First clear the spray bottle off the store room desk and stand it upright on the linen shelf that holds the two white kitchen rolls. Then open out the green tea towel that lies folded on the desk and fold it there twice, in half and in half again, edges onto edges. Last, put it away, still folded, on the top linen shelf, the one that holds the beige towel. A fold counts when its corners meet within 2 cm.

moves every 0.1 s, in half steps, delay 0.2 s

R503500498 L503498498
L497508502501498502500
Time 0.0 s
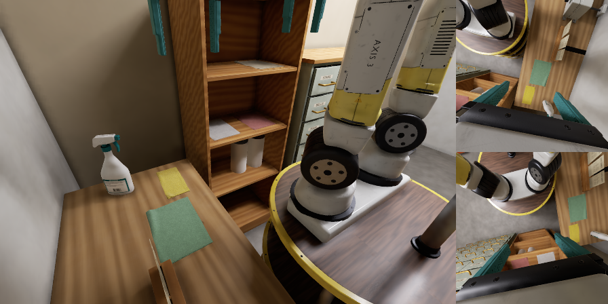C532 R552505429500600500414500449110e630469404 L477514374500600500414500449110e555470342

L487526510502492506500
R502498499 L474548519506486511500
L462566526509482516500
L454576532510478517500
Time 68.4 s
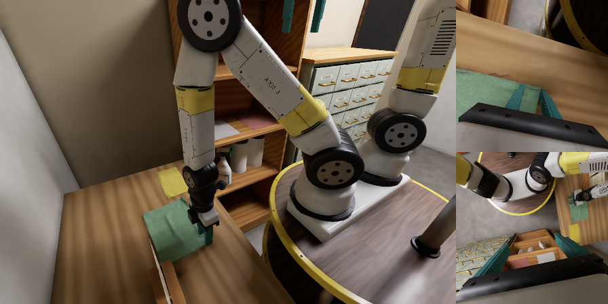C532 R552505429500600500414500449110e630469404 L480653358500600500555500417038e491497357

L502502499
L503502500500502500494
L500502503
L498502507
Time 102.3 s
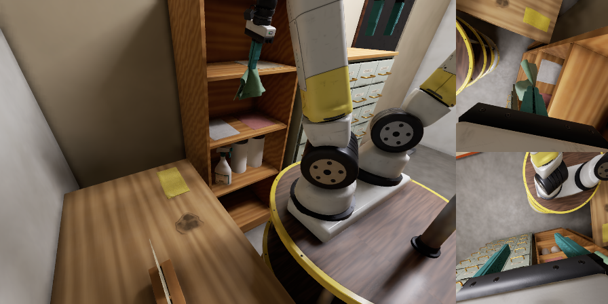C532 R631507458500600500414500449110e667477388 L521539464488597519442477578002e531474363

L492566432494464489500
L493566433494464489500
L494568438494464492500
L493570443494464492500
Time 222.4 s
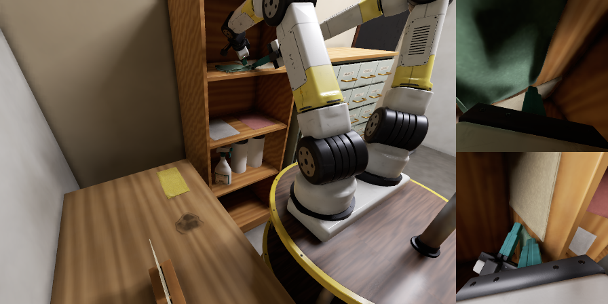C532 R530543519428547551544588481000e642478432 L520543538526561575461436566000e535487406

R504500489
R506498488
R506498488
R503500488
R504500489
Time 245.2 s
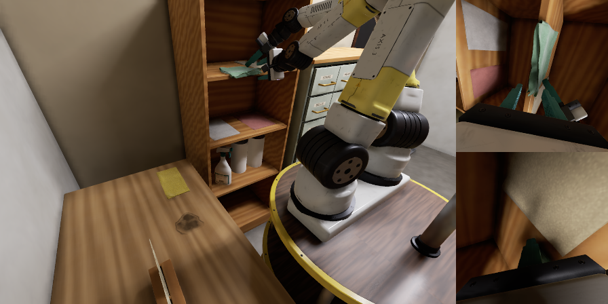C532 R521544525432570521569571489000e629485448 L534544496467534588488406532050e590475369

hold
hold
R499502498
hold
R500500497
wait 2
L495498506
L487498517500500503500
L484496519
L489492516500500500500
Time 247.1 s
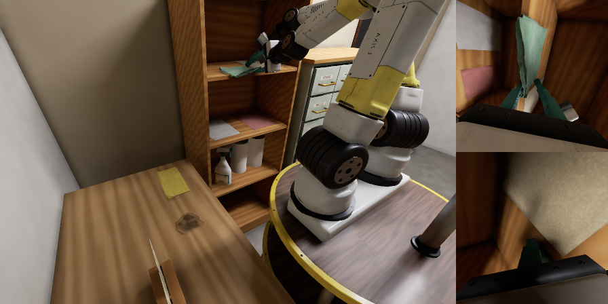C532 R521544525432570521569571489000e629485448 L531537501467534588489406532050e587474370

L493492508
L490496510
L491498512
L491498512
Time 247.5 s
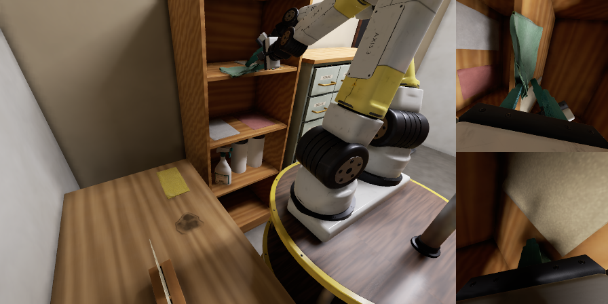C532 R521544525432570521569571489000e629485448 L530535504467534588489406532050e585473371

L494498509
L495498504
L497498500
hold
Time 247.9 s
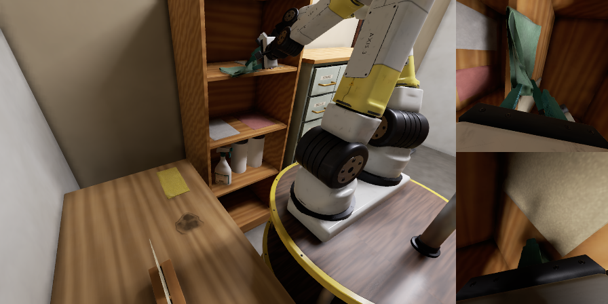C532 R521544525432570521569571489000e629485448 L528535506467534588489406532050e584474374

hold
hold
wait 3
L504502495
L504504492
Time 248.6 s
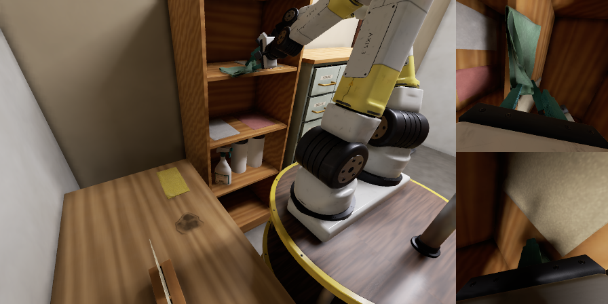C532 R521544525432570521569571489000e629485448 L528535507467534588489406532050e584474374

R500498497 L502504493
hold
R500500497 L500502497
hold
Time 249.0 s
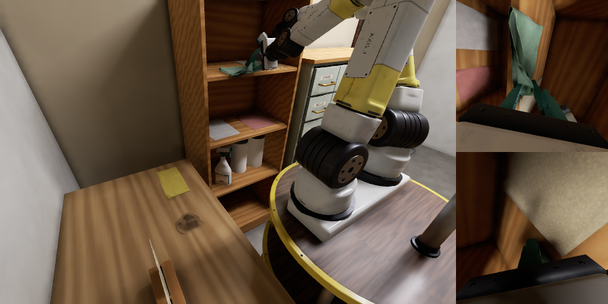C532 R521543525432570521569571489000e629485448 L528536506467534588489406532050e584474374

hold
L499498496
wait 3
L500500497
L500504497
L499506496
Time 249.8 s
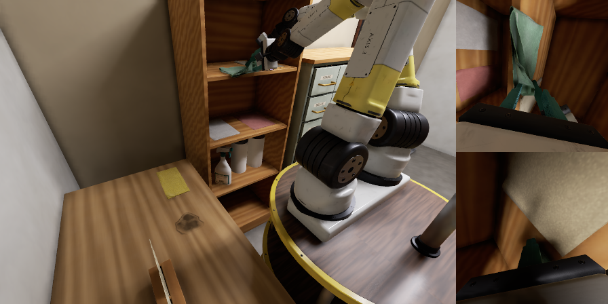C532 R521544525432570521569571489000e629485448 L528537506467534588489406532050e585474374

L499504496
hold
hold
hold
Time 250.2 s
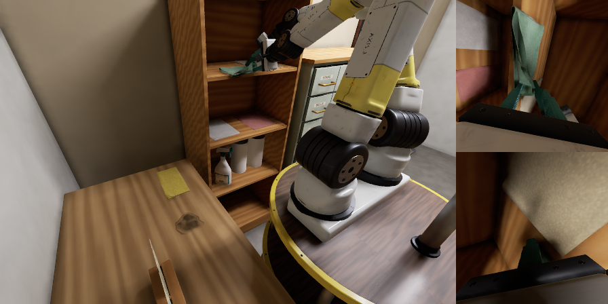C532 R521544525432570521569571489000e629485448 L528537506467534588489406532049e585474374

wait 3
R499500498
R497500500
R497500502
R495500504
R495500504
R494500502
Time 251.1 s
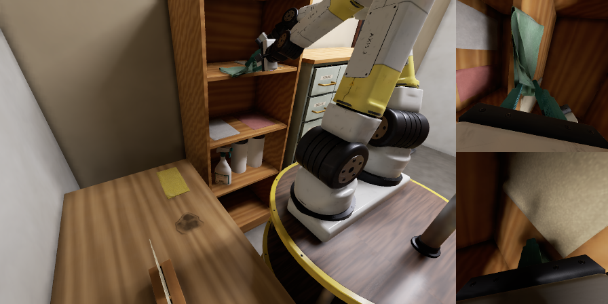C532 R521544526432570521569571489000e628486449 L528537506467534588489406532049e585474374

R496500501
R497500502
R497500502
hold
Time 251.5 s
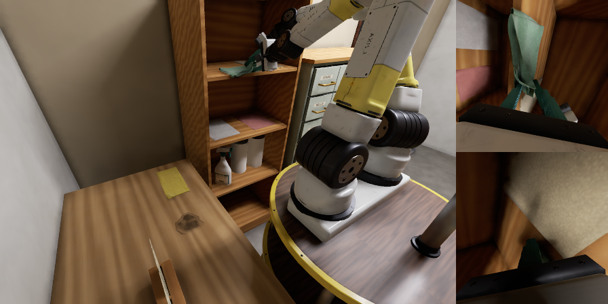C532 R520544527432570521569571489000e628487450 L528537506467534588489406532049e585474374

hold
hold
hold
hold
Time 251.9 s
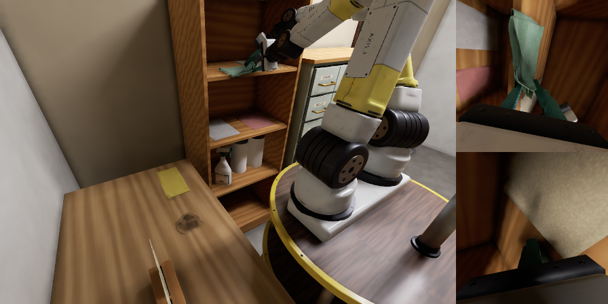C532 R520544528432570521569571489000e628487450 L528537506467534588489406532049e585474374

L500498497
R498498497 L501496494
L503496490
L505496486
L509496481
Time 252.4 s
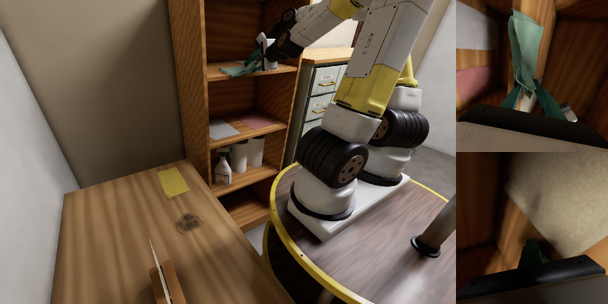C532 R520544528432570521570571489000e627487450 L529537506467534588489406532050e585474374

L512498476
L517500473
R500500497 L515502469
L508498467
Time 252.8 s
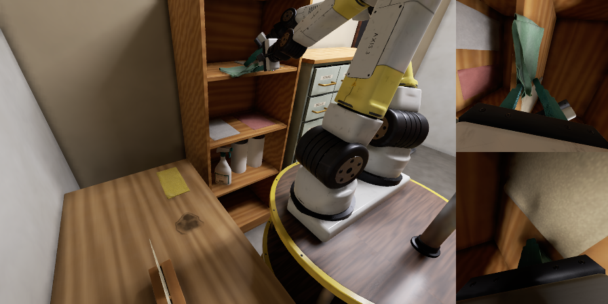C532 R520544528432570521570571489000e627487450 L531537502467534588488406532050e587474369

L495494464497500500494
L471486454492498496500
L450482445487494492500
L434478447482492489500
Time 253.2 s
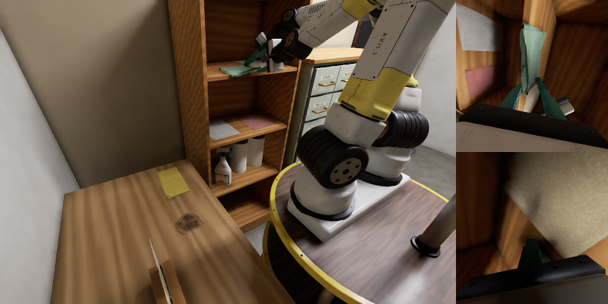C532 R520544528432570521569571489000e628487450 L531536495467536587488407534050e584472361

L423476453479490485494
L421480457477488485500
L427482462478490487494
L446486470486492491500
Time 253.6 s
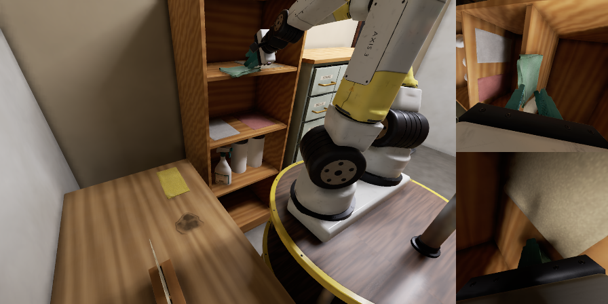C532 R520544528432570521569571489000e628487450 L516532484466551579477414546038e567469351

L466490481491496494500
L484492489
L495496494497498500500
hold
